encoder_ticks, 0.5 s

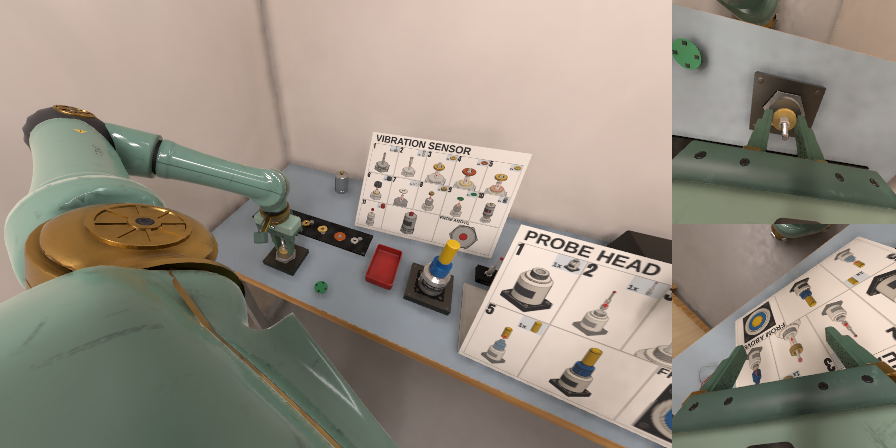R joints 121 33 -119 80 -96 97 -173, 547 -226 250, 0 0 -100, -5 100 0, 110. L joints 62 99 -88 124 96 -73 72, 273 459 50, 0 0 -100, -39 92 0, 31. Torso joints 368. Base. Head 48 45. Camera 110 61 547, 47 53 -71, 74 -67 0
3425,2420,696,2958,961,3146,85,110,2753,3173,1052,3458,3144,1218,2865,31,368,0,0,2048,2593,2559

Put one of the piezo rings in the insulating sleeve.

3425,2420,696,2958,961,3146,85,110,2744,3164,1044,3453,3125,1234,2869,28,368,0,0,2048,2593,2559
